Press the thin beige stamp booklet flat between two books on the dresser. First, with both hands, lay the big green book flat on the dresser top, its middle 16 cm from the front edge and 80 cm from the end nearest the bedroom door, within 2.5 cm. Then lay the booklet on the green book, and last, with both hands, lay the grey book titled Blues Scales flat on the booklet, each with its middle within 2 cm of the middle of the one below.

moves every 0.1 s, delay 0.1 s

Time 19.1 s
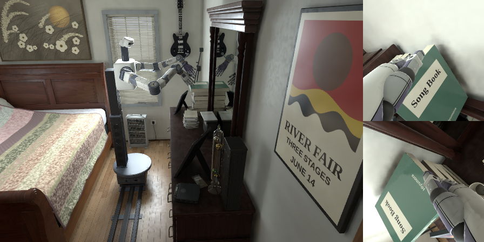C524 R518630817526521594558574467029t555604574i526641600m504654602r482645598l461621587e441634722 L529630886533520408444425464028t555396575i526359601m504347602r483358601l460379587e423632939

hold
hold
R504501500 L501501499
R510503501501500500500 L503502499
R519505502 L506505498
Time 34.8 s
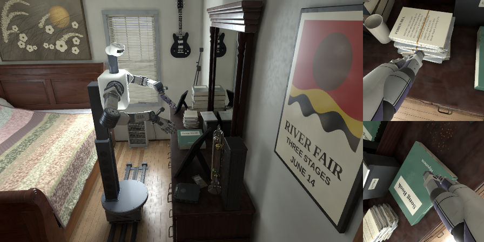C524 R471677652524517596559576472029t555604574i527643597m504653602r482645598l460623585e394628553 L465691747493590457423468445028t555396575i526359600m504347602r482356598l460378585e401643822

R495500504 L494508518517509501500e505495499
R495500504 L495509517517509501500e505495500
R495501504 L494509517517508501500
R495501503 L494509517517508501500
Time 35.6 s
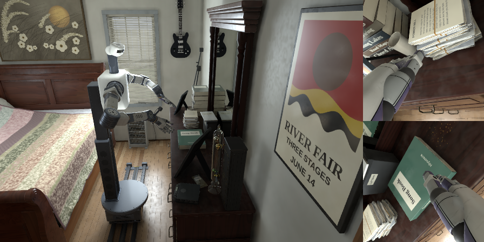C524 R467678655523517596559576472029t555604574i527643597m504653602r482645598l460623585e394629553 L460699765485598511410491458028t555396575i526359600m504347602r482356598l460378585e403642821

R496501503 L494509514514507501500
R497500503 L495507511512506501500
R498500502 L497505508508504501500
L498503505505503500500
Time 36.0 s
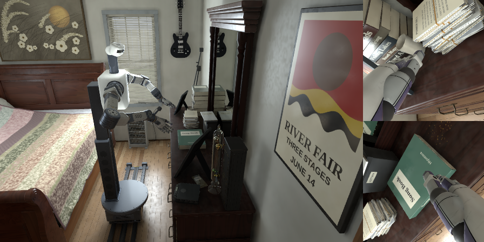C524 R465678656523517596559576472029t555604574i527643597m504653602r482645598l460623585e394630553 L458701769485595526407496463028t555396575i526359600m504347602r482356598l460378585e403643821

R499500500
hold
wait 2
Lt503501500i500498498
Lt518516509i497506506m499517513r500506506l500500501
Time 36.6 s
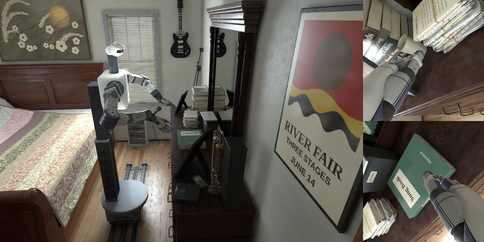C524 R465678656523517596559576472029t555604574i527643597m504653602r482645598l460623585e394629553 L458702770486595528407497464029t556396575i526359600m504347602r482356598l460378585e403643821

Lt522544528i492519516m499564523r502542522l502516513
Lt503574543i490526519m501599496r505588508l510559516
Lt462591542i492526516m502588461r507593470l517580488
Lt442577524i496520510m501547454r506560449l515564462
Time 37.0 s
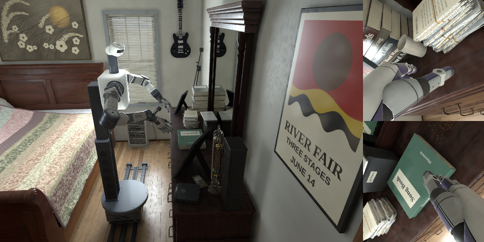C524 R465678656523517596559576472029t555604574i527643597m504653602r482645598l460623585e394629553 L458702770486595528407497464036t565464617i517383618m505444605r487440608l467435601e403643821

Lt456545507m500510473r503520461l512526462
Lt474521497m501502490l505502481
Lt490508498m501501495r500501494l502499493
Ll501500496
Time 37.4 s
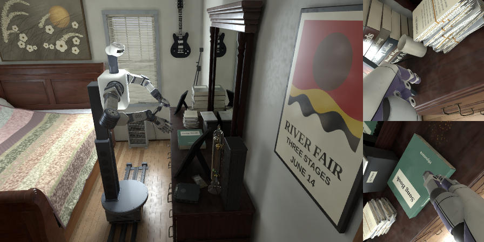C524 R465678656523517596559576472029t555604574i527643597m504653602r482645598l460623585e394629553 L458702770486595528407497464070t518510624i515394624m506456576r490460569l479460562e403643821

hold
Lt499501500
hold
B500499500
B500496500
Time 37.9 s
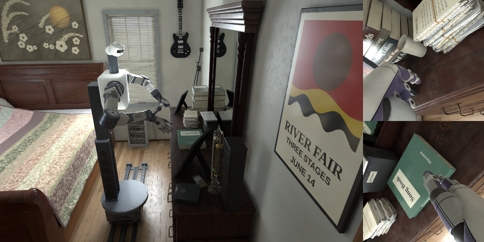C524 R465678656523517596559576472029t555604574i527643597m504653602r482645598l460623585e394629553 L458702770486595528407497464072t515513623i515394624m507457575r490460566l479461559e403643821

L500500500 B500491500
B499486500
B499481500
B500477500
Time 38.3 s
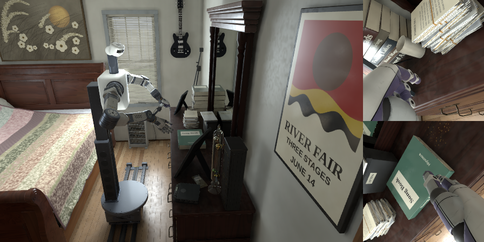C524 R465678652523518596559576472029t555604574i527643597m504653602r482645598l460623585e394630547 L458702766486595528407497464072t515512623i515394624m507457575r490460566l479461559e403643815

B499472500
B498468500
B499464500
B499460500
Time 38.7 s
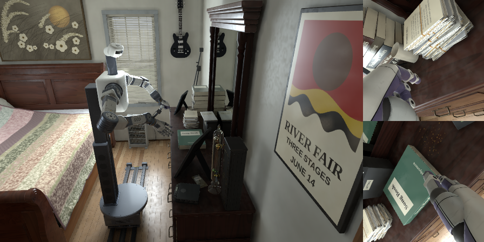C524 R466678639523518596559576472029t555604574i527643597m504653602r482645598l460623585e394629533 L459702753486595528407497464072t515512623i515394624m507457575r490460566l479461559e404643802

B499456500
B499452500
B498449500
B498446500
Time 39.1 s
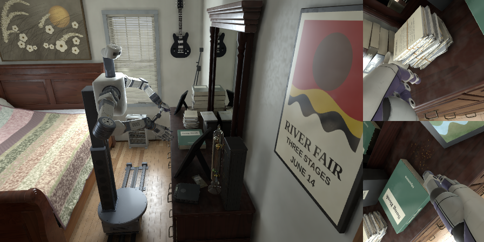C524 R467678619523517596559576472029t555604574i527643597m504653602r482645598l460623585e395629513 L460702733486595528407497464072t515512623i515394624m507457575r490460566l479461559e405643781

B498442500
B498439500
B498437499
B498435499
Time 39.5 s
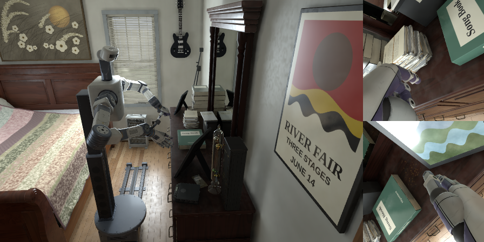C524 R468678593523517596559576472029t555604574i527643597m504653602r482645598l460623585e396629486 L461702707486595528407497464072t515512623i515394624m507457575r490460566l479461559e406643754

B498432500
B498430500
B498429500
B498427500
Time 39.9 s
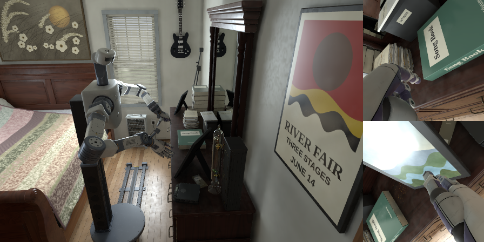C524 R470678559523517596559576472029t555604574i527643597m504653602r482645598l460623585e398629455 L463702673486595528407497464072t515512623i515394624m507457575r490460566l479461559e408643724

B498427500
B498427500
B498426500
B497426500
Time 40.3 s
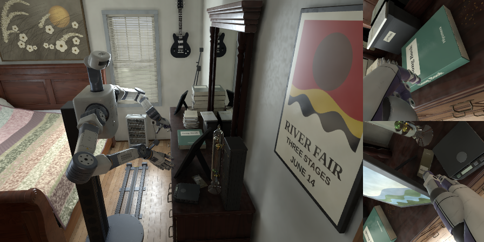C524 R471678526523517596559576472029t555604574i527643597m504653602r482645598l460623585e399629423 L464702640486595528407497464072t515512623i515394624m507457575r490460566l479461559e409643691

B497426500
B498427500
B498427500
B498428500
